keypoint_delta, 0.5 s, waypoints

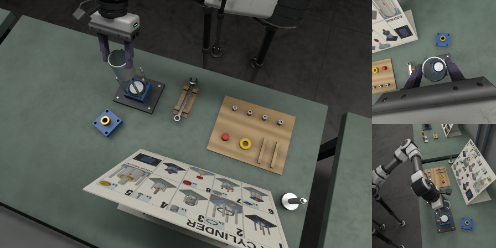R -207 523 363, -16 89 -43, -93 1 36, 57. Base. Camera 747, -5 94 33, 100 5 0

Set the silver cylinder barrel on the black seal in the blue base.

R502510510491500504509500496 B500500500
